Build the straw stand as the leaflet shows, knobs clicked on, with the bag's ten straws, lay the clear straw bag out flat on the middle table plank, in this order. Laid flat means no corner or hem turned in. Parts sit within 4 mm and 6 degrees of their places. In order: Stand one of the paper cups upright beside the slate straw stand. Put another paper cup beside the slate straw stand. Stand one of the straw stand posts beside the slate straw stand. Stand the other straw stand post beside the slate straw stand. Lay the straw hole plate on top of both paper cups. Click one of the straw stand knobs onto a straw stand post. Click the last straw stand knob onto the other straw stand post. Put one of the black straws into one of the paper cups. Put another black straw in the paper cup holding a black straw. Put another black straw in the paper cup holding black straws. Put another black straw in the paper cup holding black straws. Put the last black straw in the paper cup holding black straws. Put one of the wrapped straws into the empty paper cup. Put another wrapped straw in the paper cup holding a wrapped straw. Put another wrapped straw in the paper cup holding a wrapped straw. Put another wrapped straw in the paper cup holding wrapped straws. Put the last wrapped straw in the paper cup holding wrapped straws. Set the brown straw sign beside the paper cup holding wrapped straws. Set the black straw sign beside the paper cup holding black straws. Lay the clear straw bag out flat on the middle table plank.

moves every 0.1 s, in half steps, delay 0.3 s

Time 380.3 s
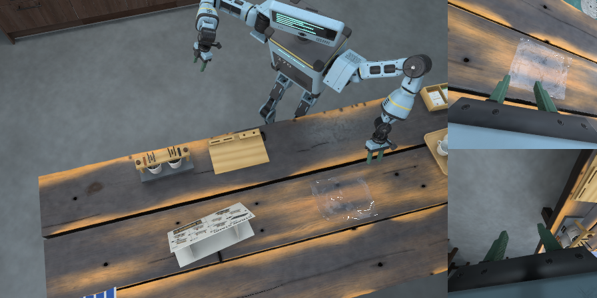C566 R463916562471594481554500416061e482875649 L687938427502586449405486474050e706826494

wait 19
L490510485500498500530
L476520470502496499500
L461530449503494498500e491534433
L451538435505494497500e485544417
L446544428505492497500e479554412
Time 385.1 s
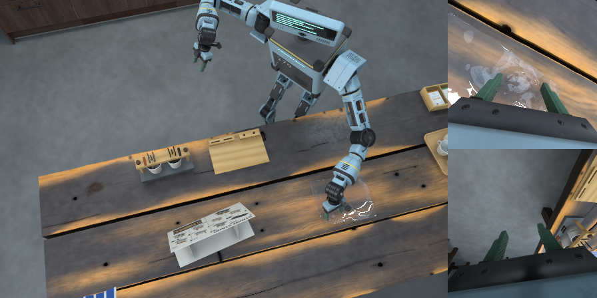C566 R463916562471594481554500416061e482875649 L642987370519591464411500454080e672922454

L497504500
hold
hold
hold
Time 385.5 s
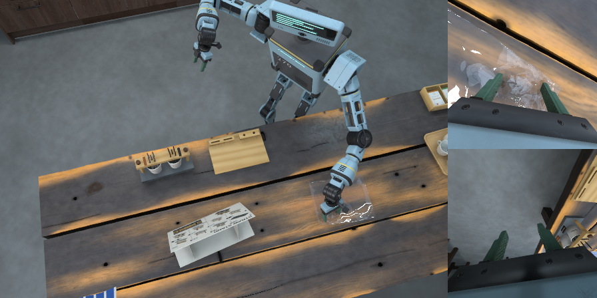C566 R463916562471594481554500416061e482875649 L640990369519591464411500454080e669923453

hold
hold
hold
L500488500
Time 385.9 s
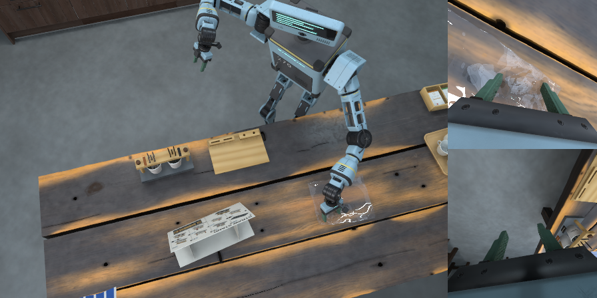C566 R463916562471594481554500416061e482875649 L640990369519591464411500454080e669923453

L500470500
L500454500
L500450503
L499452513500502500500
L499458526502506499500
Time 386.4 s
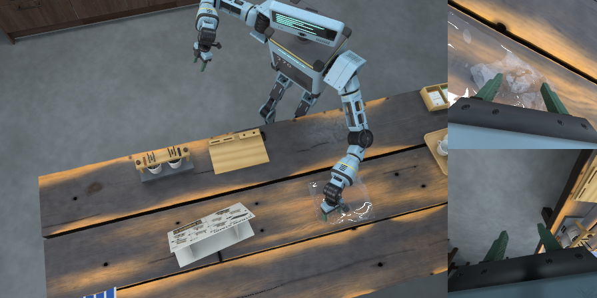C566 R463916562471594481554500416061e482875649 L640986369519591464411500454080e670922453

L498466548503518500500
L497476571504528502500
L497484588506532501500
L494486595506534501500
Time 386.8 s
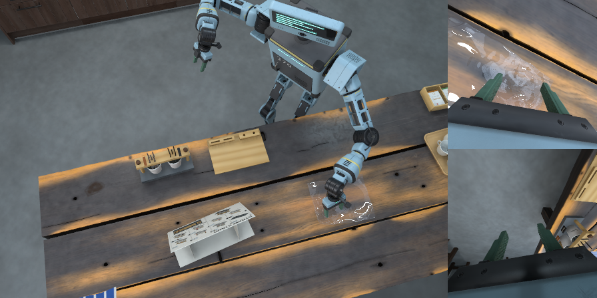C566 R463916562471594481554500416061e482875649 L639976373518591463410500457080e676918453

L492488599506536501500
L493490596506534501500
L495492582506528501500
L495494565506522501500
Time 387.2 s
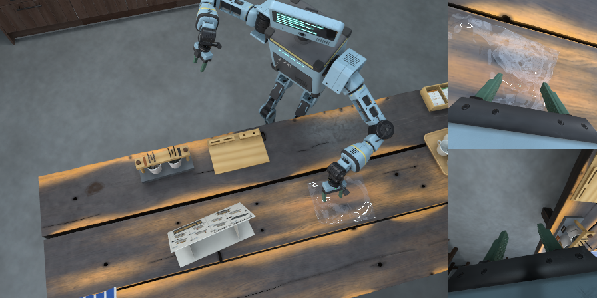C566 R463916562471594481554500416061e482875649 L639973389509592463403500477080e693910458

L496496542504516502500
L497498524503510500500
L501500512
hold
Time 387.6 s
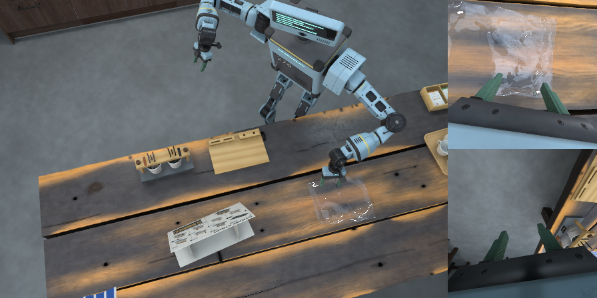C566 R463916562471594481554500416061e482875649 L638970409501594465400501499080e702895460

L500500503501500502500
hold
hold
hold
